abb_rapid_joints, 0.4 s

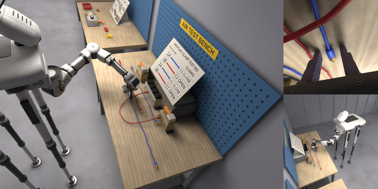R joints -38 103 103 105 -84 -98 -148, 736 -3 875, 6 48 -88, -99 13 0, 36. Torso joints 610. Base. Camera 298 -894 1880, 38 59 -72, 89 -44 11
MoveAbsJ [-37.7,103.2,103.4,104.8,-84.3,-98.3,-147.8], vmax, fine, tool0;
g_MoveTo 35.9;
Set_torso [609.8];
Set_base [0.0,0.0,0.0];

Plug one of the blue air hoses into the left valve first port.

MoveAbsJ [-37.9,103.3,103.3,105.0,-84.3,-98.3,-147.8], vmax, fine, tool0;
g_MoveTo 2.6;
Set_base [-0.1,0.0,0.0];
